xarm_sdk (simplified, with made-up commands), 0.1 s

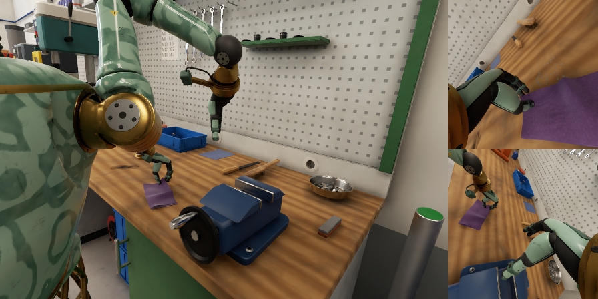R 277 -322 1132, 0 0 -100, 100 0 0, 81, tips 13 -10 103, 18 89 104, 3 90 105. L 487 -151 907, 4 -3 -100, -75 66 -5, 16, tips 13 -25 104, 18 -56 105, 4 -53 105. Camera -299 -312 1254, 96 -6 -27, -4 -100 6
right.set_servo_cartesian([276.7, -322.3, 1132.2, -179.9, -0.1, 90.0])
right.set_gripper_position(850)
right.move_thumb(12.6, -10.3, 103.3)
right.move_index(17.8, 89.0, 104.3)
right.move_middle(3.4, 89.6, 105.3)
left.set_servo_cartesian([487.4, -151.3, 907.5, -177.1, -0.1, -131.4])
left.set_gripper_position(173)
left.move_thumb(13.1, -25.4, 103.8)
left.move_index(17.7, -55.6, 105.3)
left.move_middle(3.8, -53.1, 105.0)

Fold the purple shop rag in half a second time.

right.set_servo_cartesian([276.8, -322.1, 1132.2, -180.0, -0.1, 90.0])
left.set_servo_cartesian([492.5, -158.2, 912.3, -174.2, -0.2, -131.4])
left.set_gripper_position(181)
left.move_thumb(12.4, -24.2, 104.2)
left.move_index(17.7, -53.6, 105.3)
left.move_middle(3.8, -54.6, 105.2)
